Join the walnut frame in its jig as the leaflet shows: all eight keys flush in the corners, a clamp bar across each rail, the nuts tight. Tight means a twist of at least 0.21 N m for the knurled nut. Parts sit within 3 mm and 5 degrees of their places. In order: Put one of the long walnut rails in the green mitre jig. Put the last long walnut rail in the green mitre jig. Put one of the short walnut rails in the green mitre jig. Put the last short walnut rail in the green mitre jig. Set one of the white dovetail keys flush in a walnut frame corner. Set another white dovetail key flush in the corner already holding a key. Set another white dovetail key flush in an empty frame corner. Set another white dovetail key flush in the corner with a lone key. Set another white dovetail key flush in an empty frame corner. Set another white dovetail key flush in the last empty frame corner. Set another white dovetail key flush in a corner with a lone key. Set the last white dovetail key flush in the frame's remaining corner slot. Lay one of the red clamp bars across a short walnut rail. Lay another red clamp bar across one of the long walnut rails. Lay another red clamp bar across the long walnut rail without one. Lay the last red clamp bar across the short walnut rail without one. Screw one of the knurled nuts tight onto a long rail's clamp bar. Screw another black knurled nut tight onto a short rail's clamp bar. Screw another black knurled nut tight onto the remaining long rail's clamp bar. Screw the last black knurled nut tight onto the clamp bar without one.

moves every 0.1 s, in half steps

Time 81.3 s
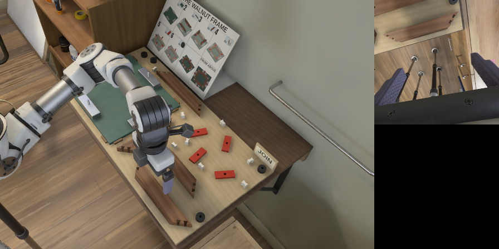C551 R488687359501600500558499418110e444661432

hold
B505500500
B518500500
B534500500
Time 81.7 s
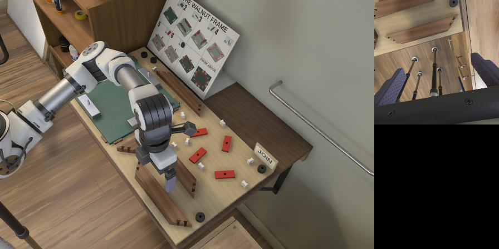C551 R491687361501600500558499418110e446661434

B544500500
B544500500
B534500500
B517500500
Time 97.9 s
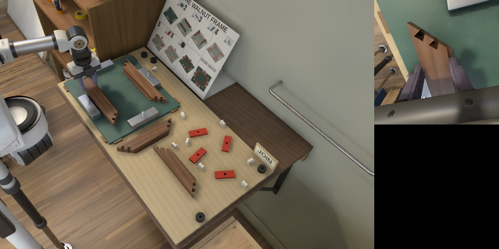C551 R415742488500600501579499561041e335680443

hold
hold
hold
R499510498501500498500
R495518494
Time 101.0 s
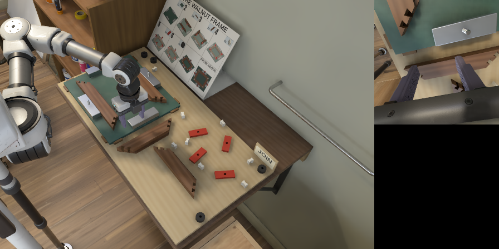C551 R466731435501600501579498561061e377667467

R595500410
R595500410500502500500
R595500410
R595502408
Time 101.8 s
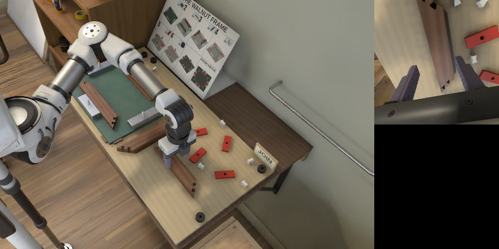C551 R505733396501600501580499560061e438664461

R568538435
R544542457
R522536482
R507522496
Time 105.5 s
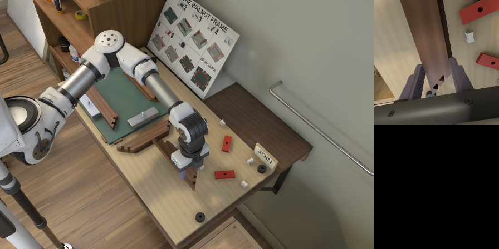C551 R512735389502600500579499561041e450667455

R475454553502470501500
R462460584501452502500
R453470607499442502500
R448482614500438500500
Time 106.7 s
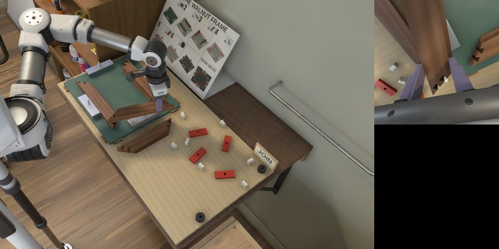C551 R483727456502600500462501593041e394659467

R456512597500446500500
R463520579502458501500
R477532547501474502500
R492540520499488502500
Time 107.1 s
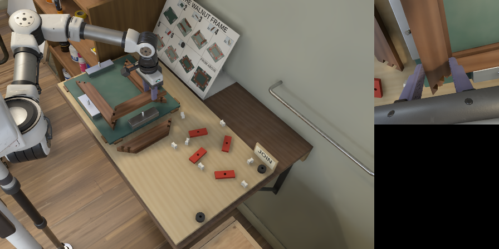C551 R477733471501600501439500579041e386660467

R499536504
R500526500
hold
hold
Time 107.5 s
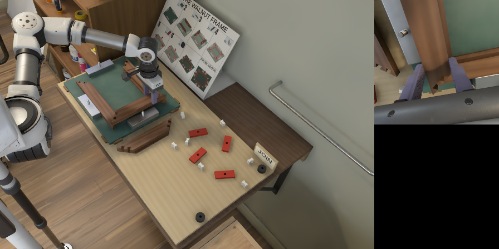C551 R477737471501600500439500579041e386663468

hold
R501500498
hold
R500508500
R502514501
R502518501
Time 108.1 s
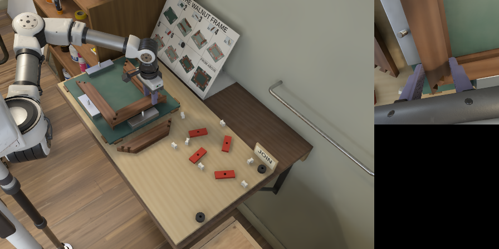C551 R477739471501600500439500579041e387663468

R500518500
R498520499
R501520498
R500512500
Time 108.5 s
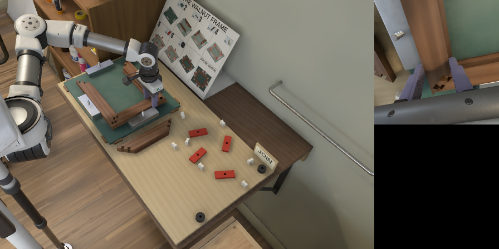C551 R477743471501600501439500579041e387665469

hold
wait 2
R501500498500500500515
hold
hold
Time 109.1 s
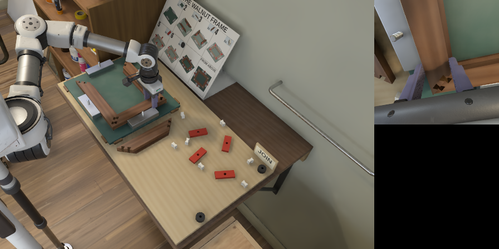C551 R477744471501600501439500579041e387665469

hold
hold
hold
R504490495
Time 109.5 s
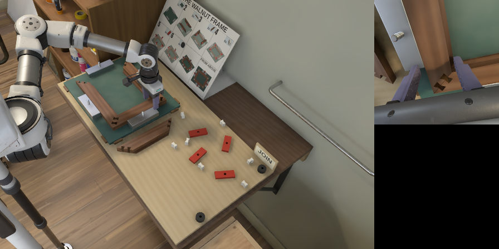C551 R477743471501600501439500579056e387665469

R507474483
R521466452500500500505
R540474410
R549490387
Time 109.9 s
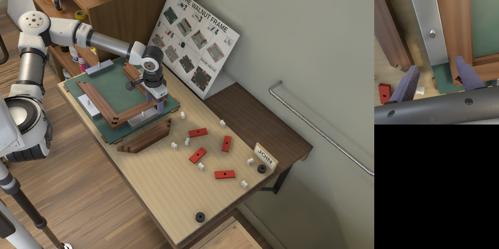C551 R483738457501600501439500579061e392662468

R546506391
R534516416500498500500
R521522452
R508518481
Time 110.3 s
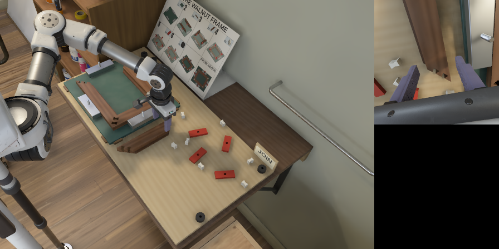C551 R489741442501600501438500579061e403661468

hold
hold
hold
hold
R502512501
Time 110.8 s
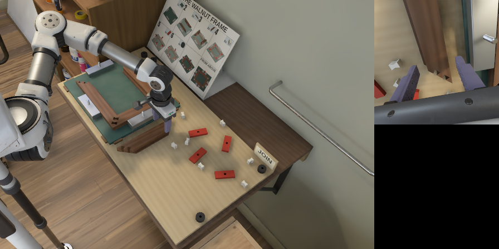C551 R488742442501600501438500579061e404661468

R502524501499500502500
R501526498
R500520500
R500514500
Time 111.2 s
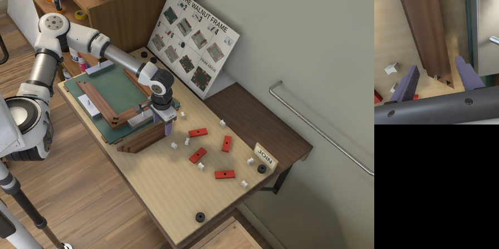C551 R489746442500600500438500579061e405664469

R500510500
hold
hold
R500500500500500500470
hold
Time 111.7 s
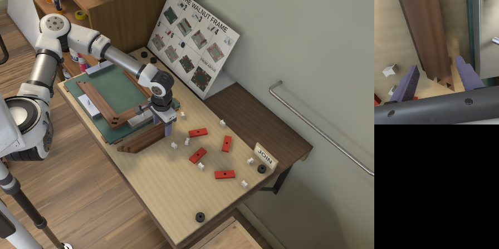C551 R489748442500600500438500579061e405664469

hold
hold
hold
hold
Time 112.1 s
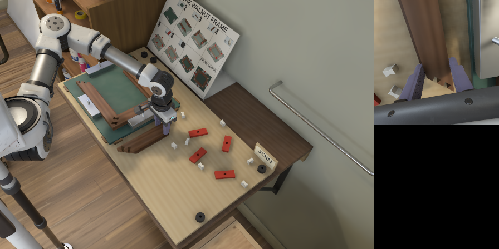C551 R489748442500600500438500579042e406664469

R500498500
R500486500
R500470500
R500458500
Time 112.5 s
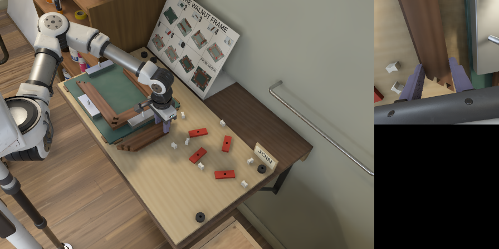C551 R489744442501600500438500579042e405663469

R500454500
R500464500
R500478500
R500488500
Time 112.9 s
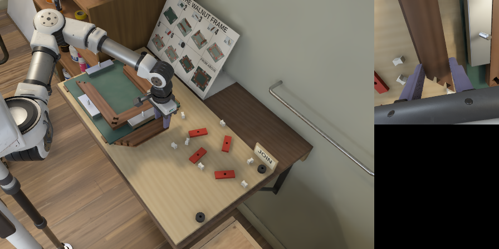C551 R489737442500600501438500579042e404659468

hold
hold
hold
R493480508
R485460523e471496499
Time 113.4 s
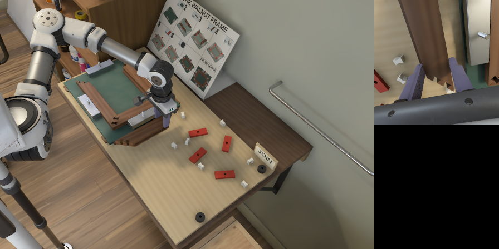C551 R488736443500600501438500579042e403658468

R464452556e439522507
R442458587e415526503
R429472608
R426484611
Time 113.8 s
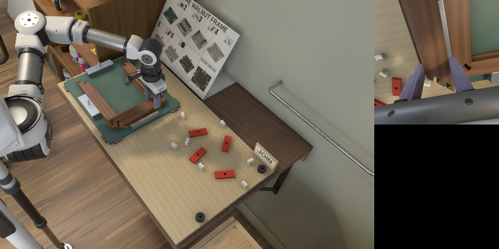C551 R478727459501600500438500579042e387661468

R426494611
R426498613
R424500613
R424500613
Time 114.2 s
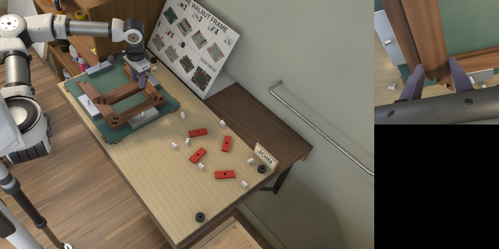C551 R463726483500600500438500579042e373664465

R426502613
R426504613
R426510611
R429518608
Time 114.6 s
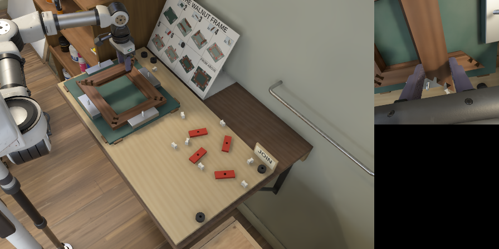C551 R447727507500600500438500579042e367667463

R440534593
R454544569
R475542540
R491530516
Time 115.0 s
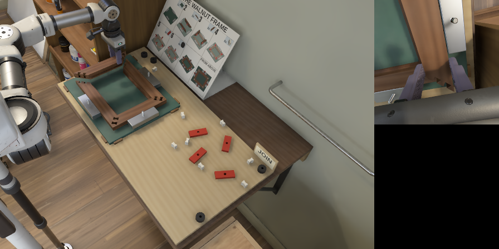C551 R437735522500600500438500578042e367673464

R499514502
hold
hold
R500508500
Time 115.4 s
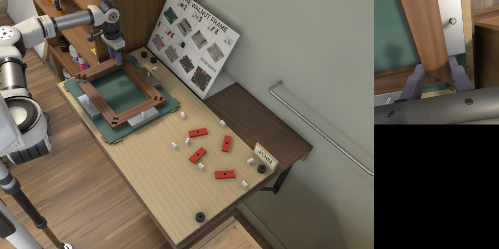C551 R437737523500600501438499579042e367674465

R501516498
R501518498
R501516498
R501518498
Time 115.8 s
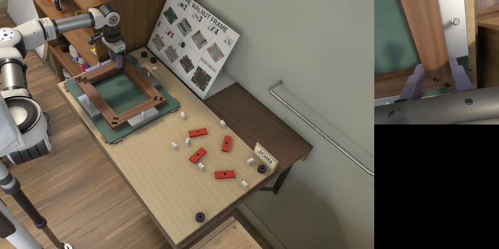C551 R437741522500600501438499579042e367675465

R500520500
R500512500
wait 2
R500500500500500500515
hold
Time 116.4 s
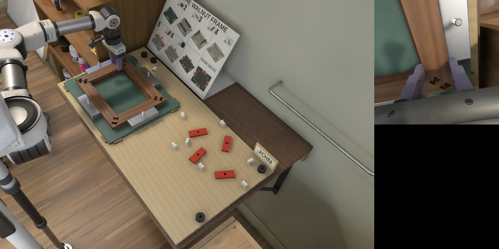C551 R437743522500600501438499579042e367677465

hold
hold
hold
hold
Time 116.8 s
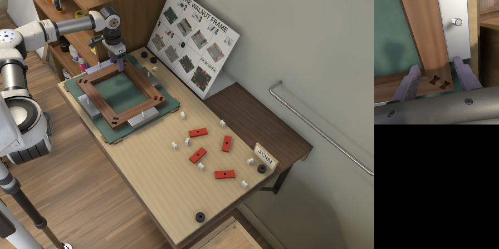C551 R437743522500600501438499579057e367677465

R502496501
R512482502500494500500
R530470505500486500479
R568468510500468500500
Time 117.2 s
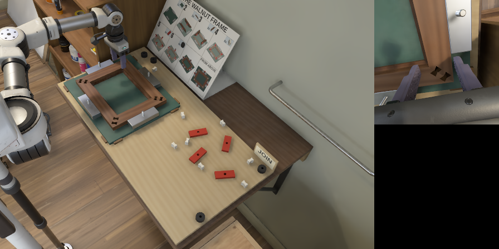C551 R441739523500600501433499574057e369675466

R605476518500452500500
R628490520500442500500
R630502521500440500500
R612514517501446498500
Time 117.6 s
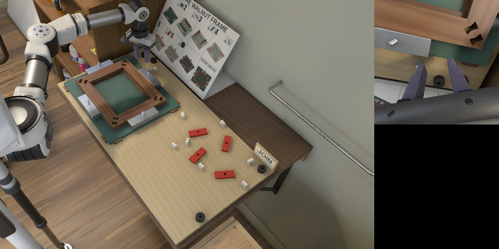C551 R467737527500600500409500541036e392675471

R588524512502458499500
R552526508502474501500
R525522506502488501500
R507514504
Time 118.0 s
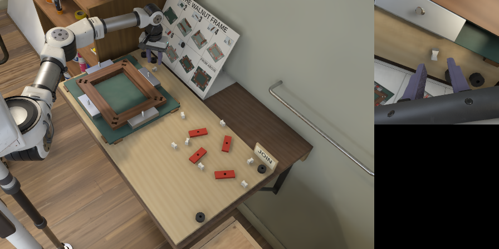C551 R477742528500600501403500525036e405678472

hold
hold
hold
R499496498500514500494
R498492493498528499500
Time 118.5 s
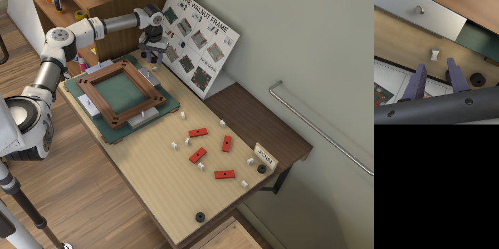C551 R477742528501600501404500529036e405678472

R497494489498542499500
R498500487500548500504
R499504491500538500500
R501506496500522500500
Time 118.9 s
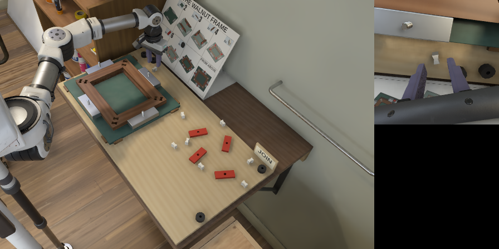C551 R477742526501600501417500555030e403678472

R501506498500508500515
hold
R500500500500500500487
hold
hold
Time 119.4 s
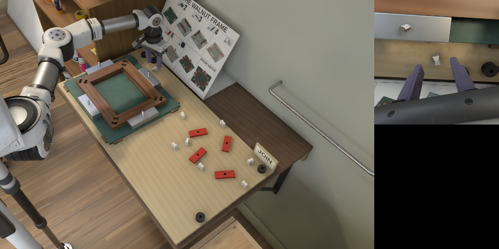C551 R477742526501600501419500559045e403679472

hold
hold
hold
hold
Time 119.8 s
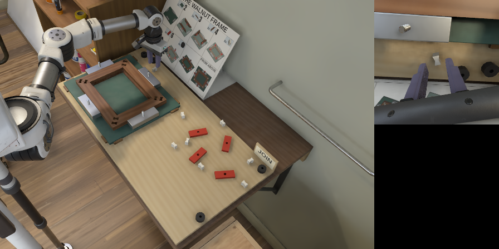C551 R477742526501600501419500558030e403679472

R500512500
R500524500
R500528500
R500522500
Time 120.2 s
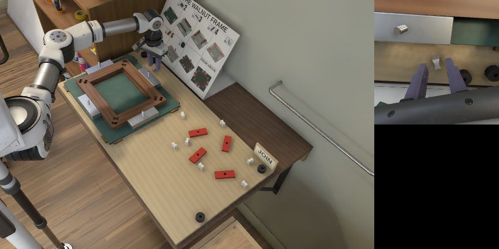C551 R477747526501600501419500558030e403680472

R498516499
R498512499
hold
hold
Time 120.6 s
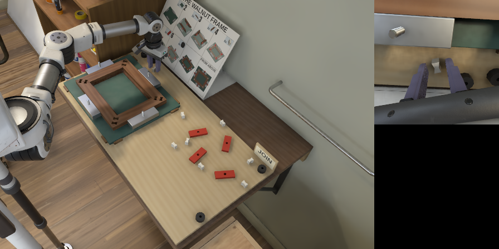C551 R477749526501600501419500558030e403682472

R500500500501500498470
hold
hold
hold
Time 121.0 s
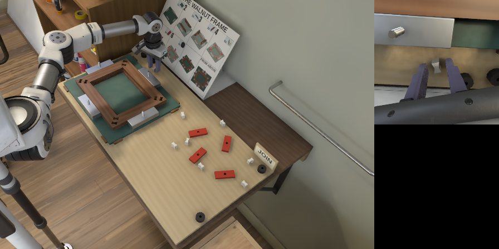C551 R477749526501600501419501558028e402682472

hold
hold
hold
hold
R500496500
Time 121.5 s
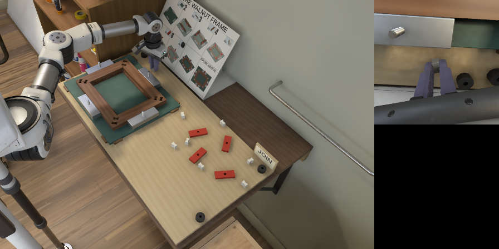C551 R477749526501600501419501558011e402682472

R500476500
R502456501
R499454502
R500466500
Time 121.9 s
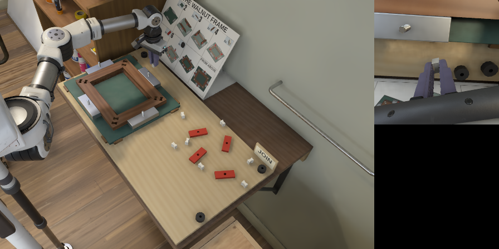C551 R477741526501600501419501559011e402678472

R500482500
hold
hold
R501486490500496500500
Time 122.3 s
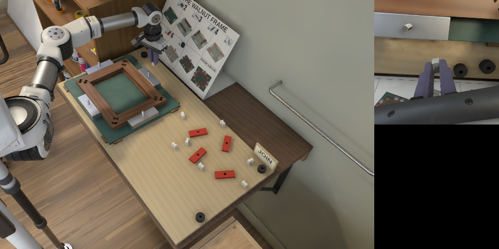C551 R477739525501600501419501558011e402677472

R502472473500490500500
R506466439499482502500
R510472405499472502500e460474494
R512482385500466500500e456476493
